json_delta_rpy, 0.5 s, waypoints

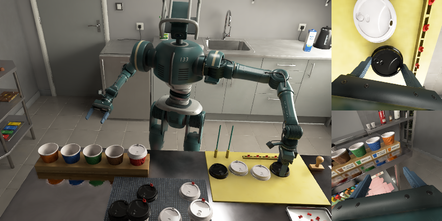R 364 -370 84, 93 -1 -38, 0 -100 1, 89. L 306 632 33, 0 0 -100, -99 -11 0, 81. Base. Camera 1374 423 898, -80 -29 -52, -36 93 3

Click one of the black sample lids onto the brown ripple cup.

{"right": {"position": {"x": -0.3, "y": 0.2, "z": 0.0}}, "left": {"position": {"x": 10.1, "y": -26.5, "z": 89.9}, "rotation": {"roll": 0.1, "pitch": -0.1, "yaw": 0.4}, "grip": 0.66}, "base": {"forward": -0.1, "left": 0.4, "turn_left": 0.0}}
